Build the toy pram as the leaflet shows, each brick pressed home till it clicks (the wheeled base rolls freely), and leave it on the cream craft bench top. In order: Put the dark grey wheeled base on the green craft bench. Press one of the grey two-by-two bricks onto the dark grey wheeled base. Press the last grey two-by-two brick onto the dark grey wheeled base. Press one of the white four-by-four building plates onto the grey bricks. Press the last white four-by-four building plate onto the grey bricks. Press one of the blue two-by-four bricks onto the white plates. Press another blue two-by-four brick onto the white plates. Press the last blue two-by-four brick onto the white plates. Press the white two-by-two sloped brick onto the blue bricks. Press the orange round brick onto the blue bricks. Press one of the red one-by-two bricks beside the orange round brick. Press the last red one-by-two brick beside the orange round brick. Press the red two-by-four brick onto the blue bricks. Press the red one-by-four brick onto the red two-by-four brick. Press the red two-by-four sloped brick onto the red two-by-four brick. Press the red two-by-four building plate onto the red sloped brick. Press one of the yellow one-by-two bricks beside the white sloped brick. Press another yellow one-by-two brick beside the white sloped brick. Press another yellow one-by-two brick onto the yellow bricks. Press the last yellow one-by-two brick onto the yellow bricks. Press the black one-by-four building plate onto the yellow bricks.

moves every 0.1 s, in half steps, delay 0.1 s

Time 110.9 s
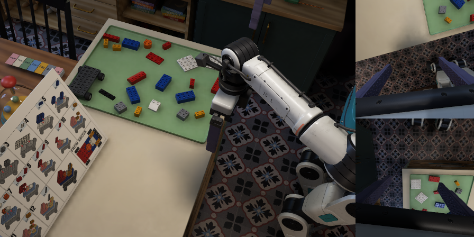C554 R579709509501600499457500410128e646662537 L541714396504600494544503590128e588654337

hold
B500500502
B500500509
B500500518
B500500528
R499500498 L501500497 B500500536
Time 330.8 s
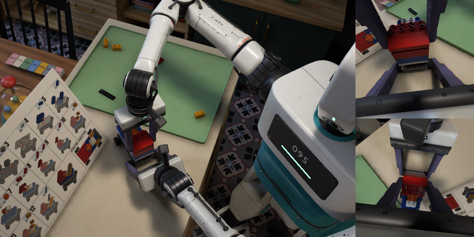C554 R489750409501600499415500448063e512677477 L488775408461569561585501553090e558714305

R500502504
R498504504
R497504502
R498506501
R500510500
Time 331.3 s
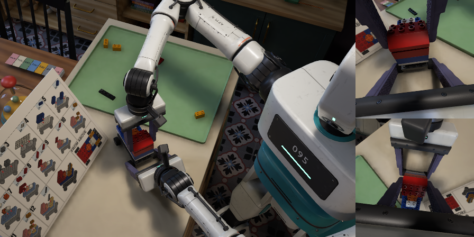C554 R489750410501600498415500448063e512678478 L488775408461569561585501553090e558714305

R500516500
R501520502
R500524504
R499526503
R501522502
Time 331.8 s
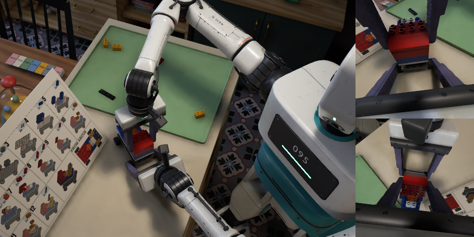C554 R489751410500600498415499448063e512678478 L488775408461569561585501553090e558714305

Re499498498
R504522502
hold
R501520502
R500512500
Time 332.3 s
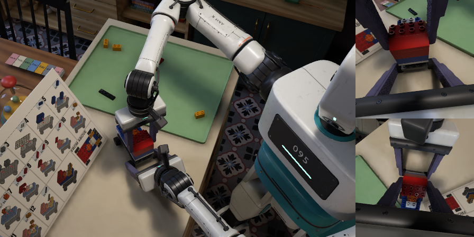C554 R489751410500600499415499448063e512677477 L488775408460569561585501553090e558714305

R500504500
R500502500
hold
hold
hold
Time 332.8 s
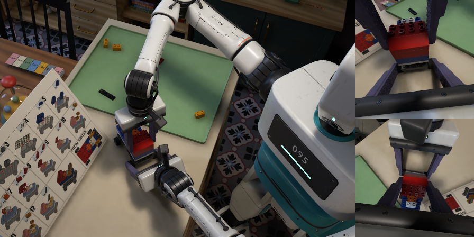C554 R489751410500600499415500448063e512677477 L488775408461569561585501553090e558714305

hold
hold
R500502500502500499517
hold
hold
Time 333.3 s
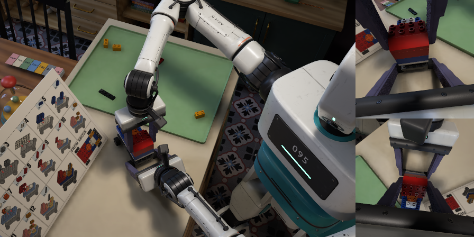C554 R489751410500600499415500448063e512676477 L488775408461569561585501553090e558714305

hold
R500486500
R500460500
R501448521500506500500
R503456559500518500500
